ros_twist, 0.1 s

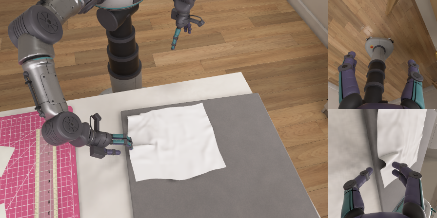R 349 -448 887, 49 45 -74, 55 50 67, 32, tips 0 -22 96, 8 21 97, -8 21 97. L 275 -24 902, 0 0 -100, 0 -100 0, 83, tips 0 50 96, 8 -49 97, -8 -49 97. Camera 583 -679 1510, -28 51 -82, 85 52 3

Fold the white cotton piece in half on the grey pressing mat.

right_twist: {linear: {x: 0.014, y: 0.021, z: -0.002}, angular: {x: 0.00, y: 0.00, z: 0.00}}
right_gripper: {position: 0.032}
right_thumb: {thumb_x: 0.000, thumb_y: 0.000, thumb_z: 0.000}
right_index: {index_x: 0.000, index_y: 0.000, index_z: 0.000}
right_middle: {middle_x: 0.000, middle_y: 0.000, middle_z: 0.000}
left_twist: {linear: {x: 0.000, y: 0.000, z: 0.000}, angular: {x: 0.00, y: 0.00, z: 0.00}}
left_gripper: {position: 0.083}
left_thumb: {thumb_x: 0.000, thumb_y: 0.000, thumb_z: 0.000}
left_index: {index_x: 0.000, index_y: 0.000, index_z: 0.000}
left_middle: {middle_x: 0.000, middle_y: 0.000, middle_z: 0.000}
